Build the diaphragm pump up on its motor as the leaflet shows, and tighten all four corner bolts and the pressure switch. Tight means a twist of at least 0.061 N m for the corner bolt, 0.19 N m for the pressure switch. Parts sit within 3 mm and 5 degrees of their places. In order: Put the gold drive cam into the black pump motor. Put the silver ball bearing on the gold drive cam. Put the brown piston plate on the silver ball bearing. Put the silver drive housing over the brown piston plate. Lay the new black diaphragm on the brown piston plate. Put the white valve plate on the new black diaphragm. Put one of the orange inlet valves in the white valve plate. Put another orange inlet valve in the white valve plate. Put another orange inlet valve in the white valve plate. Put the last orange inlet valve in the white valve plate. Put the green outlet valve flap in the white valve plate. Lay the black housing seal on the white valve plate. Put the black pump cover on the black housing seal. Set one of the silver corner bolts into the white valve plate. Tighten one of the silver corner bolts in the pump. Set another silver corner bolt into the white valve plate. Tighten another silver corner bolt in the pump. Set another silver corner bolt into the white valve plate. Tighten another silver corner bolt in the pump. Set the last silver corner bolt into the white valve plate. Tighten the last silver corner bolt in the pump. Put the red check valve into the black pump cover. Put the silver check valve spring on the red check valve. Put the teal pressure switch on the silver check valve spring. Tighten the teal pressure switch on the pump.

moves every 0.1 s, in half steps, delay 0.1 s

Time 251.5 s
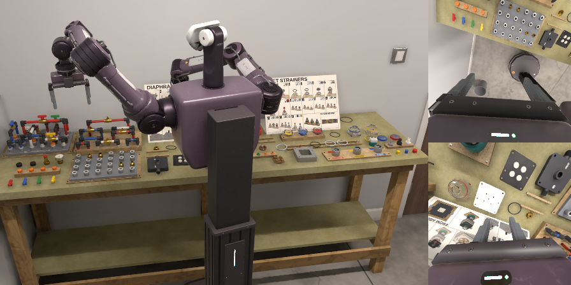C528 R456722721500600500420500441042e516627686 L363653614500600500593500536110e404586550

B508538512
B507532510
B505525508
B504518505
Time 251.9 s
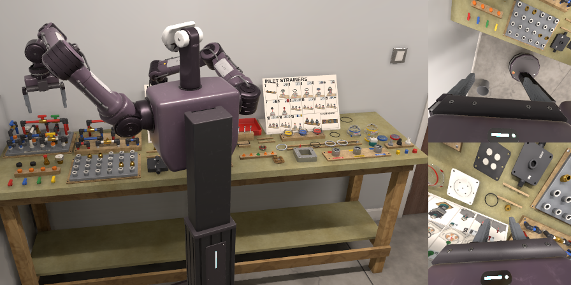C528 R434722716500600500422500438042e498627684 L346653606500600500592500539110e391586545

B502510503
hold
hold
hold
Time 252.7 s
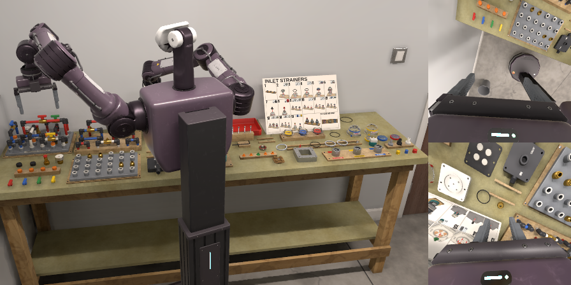C528 R430722715500600500422500437042e495627683 L342653605500600500592500540110e388586544

hold
hold
hold
R503518498500508500500
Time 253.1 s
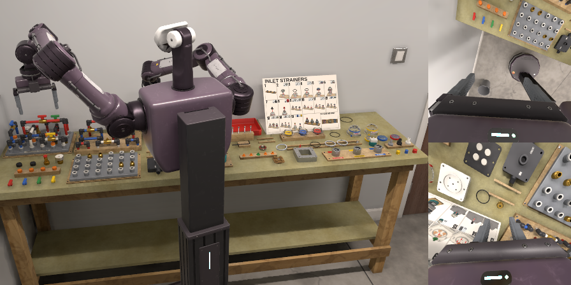C528 R430722715500600500422500437042e495627683 L342653605500600500592500540110e388586544

R503542498500518500500
R502560496500526500500e492556509
R503568498500530500500
R506558498500526500500
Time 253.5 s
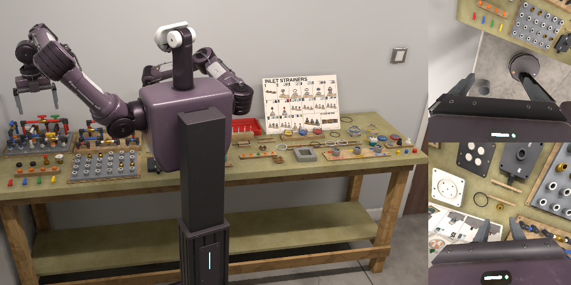C528 R430732715500600500414500450042e494637685 L342653605500600500592500540110e388586544

R505538496500518500500
R503518498501510502500
hold
hold
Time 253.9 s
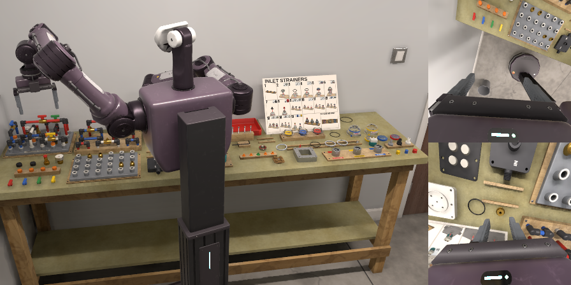C528 R430740715500600500408500460042e494641685 L342653605500600500592500540110e388586544

hold
R500514500
R497530500e485538494
R499542498
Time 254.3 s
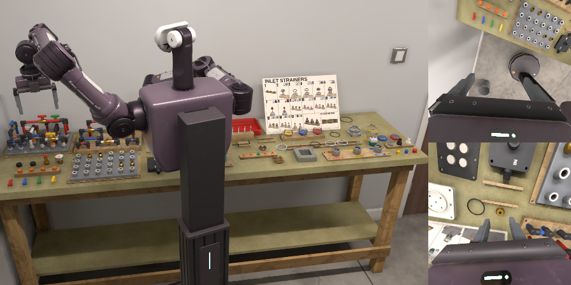C528 R430742715500600500408500460042e493644685 L342653605500600500592500540110e388586544

R503548498
R505540496
R506526498500500500500
R504510499
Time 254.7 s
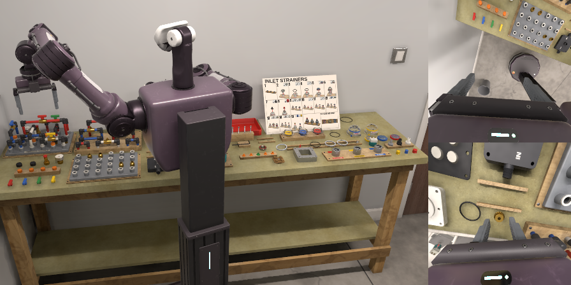C528 R430751715500600500408500460042e491650684 L342653605500600500592500540110e388586543

R503502498
hold
hold
R502500499
R503506500
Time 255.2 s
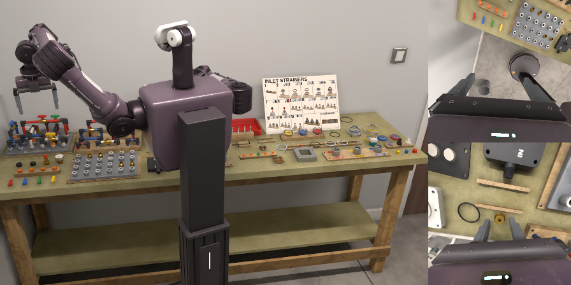C528 R430752715500600500408500460042e490651684 L342653605500600500592500540110e388586543

R504510499
R504508499
R503508500
R503510500e491518495
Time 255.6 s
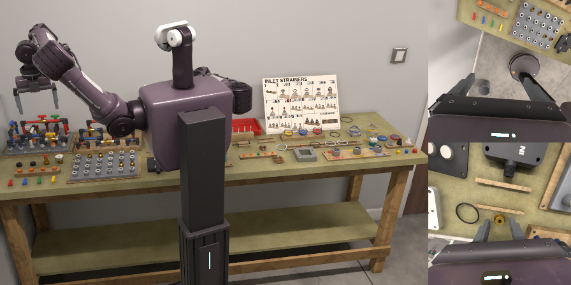C528 R430755715500600500408500460042e490653683 L342653605500600500592500540110e388586543

R503508498e496520495
hold
hold
hold
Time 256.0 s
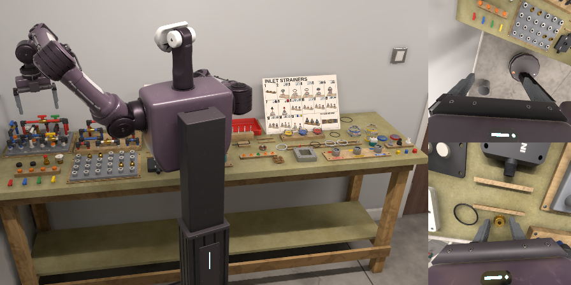C528 R430756715500600500408500460042e490655683 L342653605500600500592500540110e388586544

R503498498500500500460
R503498498500500500460
R504498499500500500460
hold
R504498499500500500463
hold
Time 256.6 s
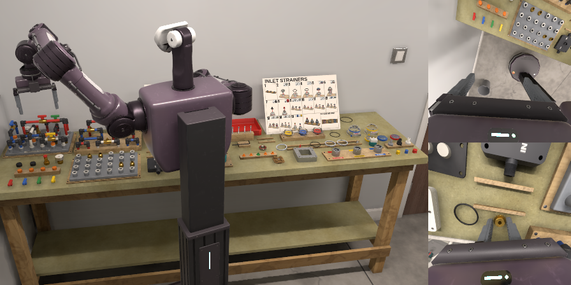C528 R430756715500600500408500460021e490655683 L342653605500600500592500540110e388586544

R503496498
R503480498
R504462499
R507444499500498500500
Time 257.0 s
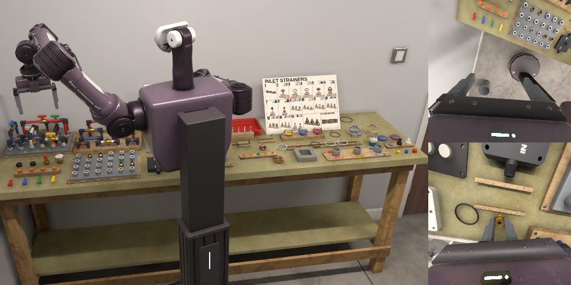C528 R430753715500600500408500460020e491652684 L342653605500600500592500540110e388586544

R512432499500494500500
R523430497500488500500
R535440496500480500500
R545458495498472501500e541462513
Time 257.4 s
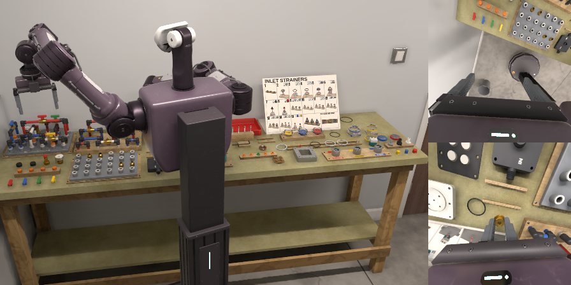C528 R433739715500600500411500454020e499643688 L342653605500600500592500540110e388586544

R550476496498468501500e543470512
R545490495500470500500e535480508
R538498496500476500500
R522500495499486498500
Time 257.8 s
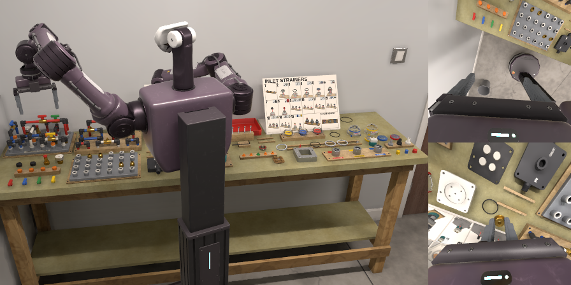C528 R443735714500600500424500435020e509638690 L342653605500600500592500540110e388586544

hold
R502498499
hold
hold
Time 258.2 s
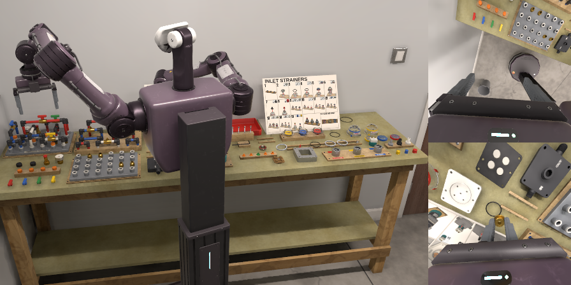C528 R444735714501600499427500432020e508637690 L342653605500600500592500540110e388586544

R504490499e498494501 L504488499e497488505
R503472498e497478500 L504472499e495472507
R503458498e497462500 L503458498e495460507
R503450498e497456500 L503450498e499454508
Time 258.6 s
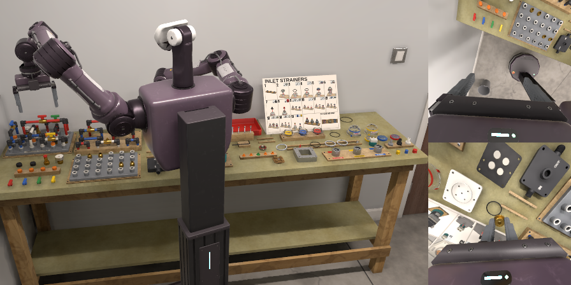C528 R444731714500600499427500432020e509632690 L342649605500600500592500540110e388581544

R502448499e497456500 L503448498e500454510
R502452499e496458498 L504452499e499456508
R503460498e494462499 L504460499e495460507
R503472498e494468499 L504472499e490466500
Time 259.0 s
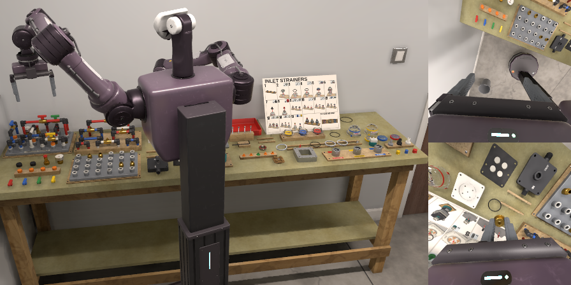C528 R444720714500600500427500432020e509623690 L342638605500600500592500540110e389571545

Le490482500
hold
R503500500501500502500 L503498498
hold
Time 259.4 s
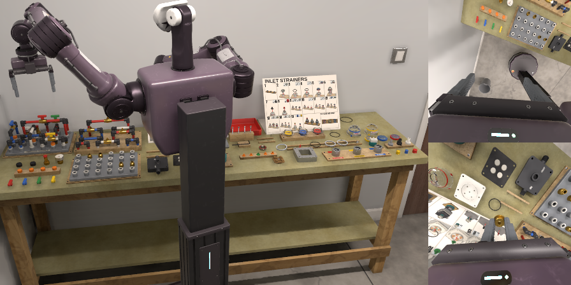C528 R444718714500600500427500432020e509621690 L342636605500600500592500540110e388569544

L504496499
B500500498
B500500488
B499500472
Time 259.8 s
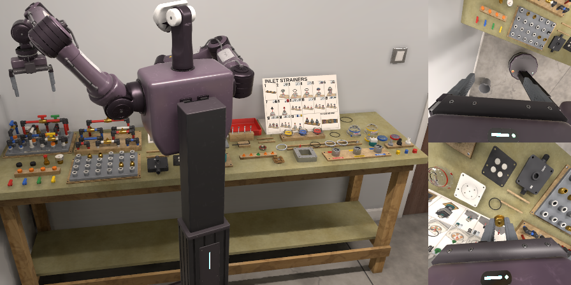C528 R445718714500600500426500433020e511621690 L342636606500600500592500539110e388569545

R504498499 B498499455
B498499445
B498499442
B498499446
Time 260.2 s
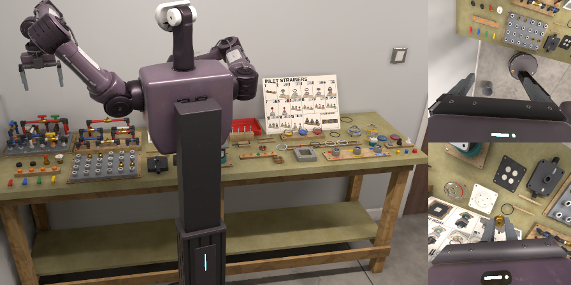C528 R465718718500600500417500444020e529620683 L348636624500600500597500526110e384569559

B498499457
B499500474
hold
hold
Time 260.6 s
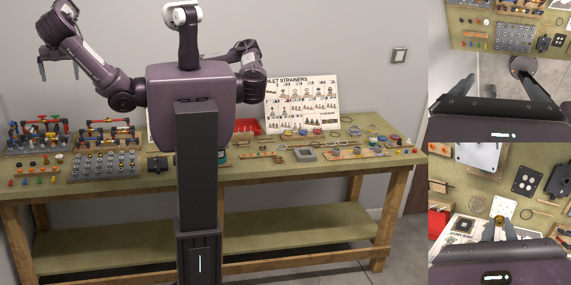C528 R481718718499600500412500453020e538620678 L355636638500600500599500515110e383569568

hold
hold
hold
hold
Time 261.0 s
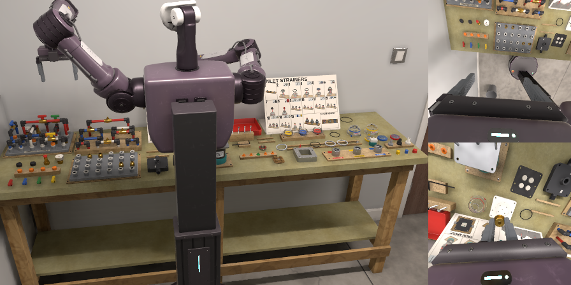C528 R480718718500600500412500453020e537620678 L354636638500600500599500515110e383569567

hold
hold
hold
R505490478500494500500
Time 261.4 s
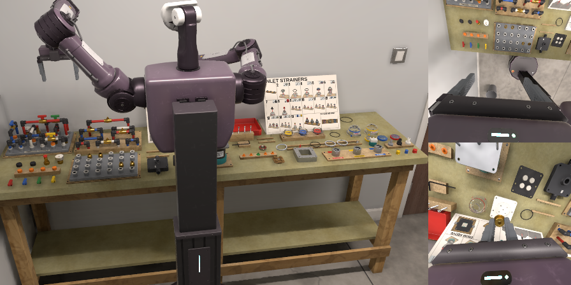C528 R480718718500600500412500453020e537620678 L354636638500600500599500515110e383569567

R511482456500488500500
R516474436500484500500
R522470421500480500500
R529470414500476500500e547478488
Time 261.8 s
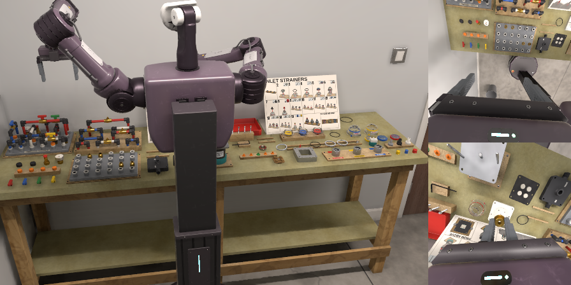C528 R482714707500600500417500444020e546617677 L354636638500600500599500515110e383569567

R538474416498474501500e549476484
R558484429497474500500
R576494445499474498500
R582512461500476500500
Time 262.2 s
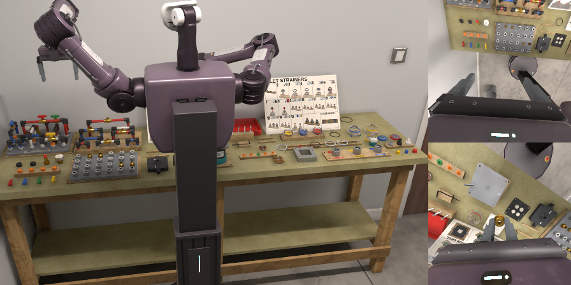C528 R492709691500600500430500429020e561613672 L354636638500600500599500515110e383569568

R577530472500478500500
R554548481500486500500
R529560488500494500500e510524500
R511554494
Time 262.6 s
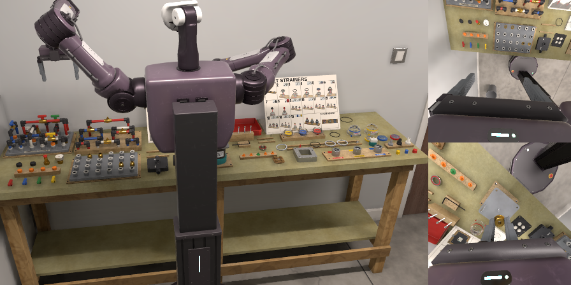C528 R507719685500600500440500420020e570617668 L355636638500600500599500515110e383569568

R502540499500498500500
R500520497
R500504497500500500500
hold
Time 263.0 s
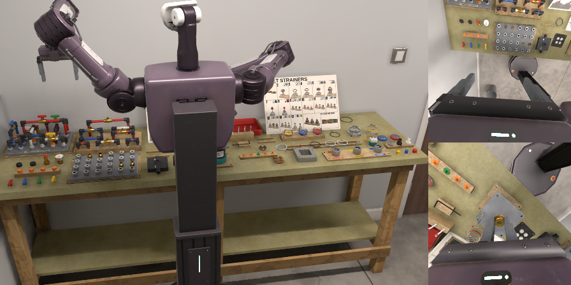C528 R506725685500600500441500419020e569620669 L354636638500600500599500515110e383569568

hold
hold
R500502503
R497504502
